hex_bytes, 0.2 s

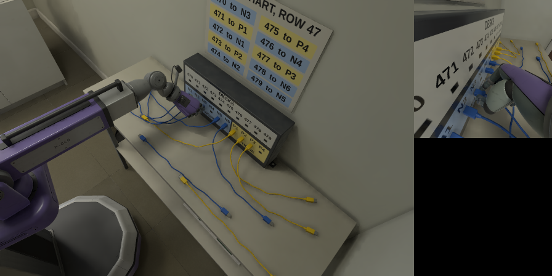R 14 792 697, 39 80 45, 72 4 -69, 0, tips 15 37 120, 16 60 122, 7 32 70, -8 29 64, -17 31 56. Base. Camera 873, 4 82 56, 100 -5 0

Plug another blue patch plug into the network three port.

844807835800800800FFF7D17DB82E8107D27DF8008007F18008008008008008007FC7FE7FE
